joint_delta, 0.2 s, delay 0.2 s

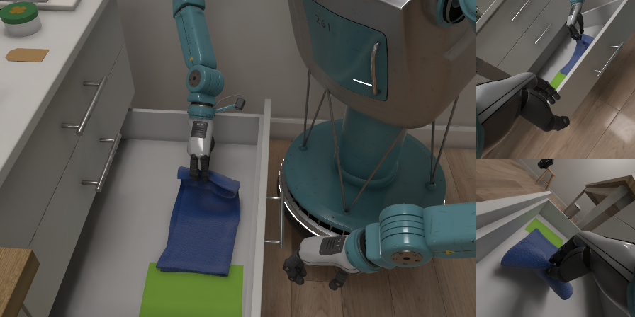R joints 36 55 -70 112 -13 -27 56, 429 -167 398, 11 10 -99, 77 62 15, 3, tips 16 33 125, 22 51 126, 3 51 125. L joints 68 70 -81 117 67 -30 -14, 478 234 495, 0 0 -100, -49 87 0, 41, tips 15 -19 124, 21 -74 125, 4 -75 125. Torso joints 21. Camera 862 479 1227, -45 -54 -71, -76 65 -1

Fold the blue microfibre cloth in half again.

R321489633425319615587497t503531487i497479490m501490495 L500500500500499500501501t500500500i500500500m500500500
